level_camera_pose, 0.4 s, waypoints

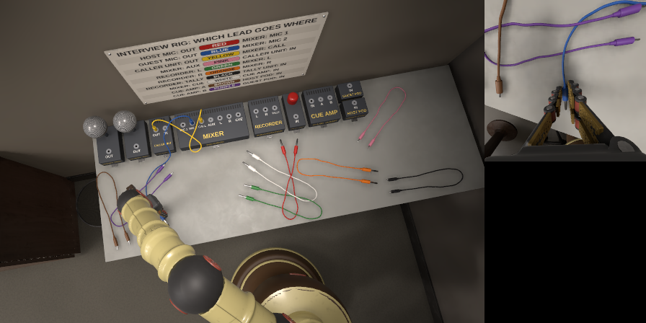R -315 1273 72, 5 100 -6, 76 0 65, 12. Base. Camera 1294, -1 98 21, 100 1 0
R421818268505600494576500565012 B500500500

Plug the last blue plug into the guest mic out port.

R420785272509598516578484560000
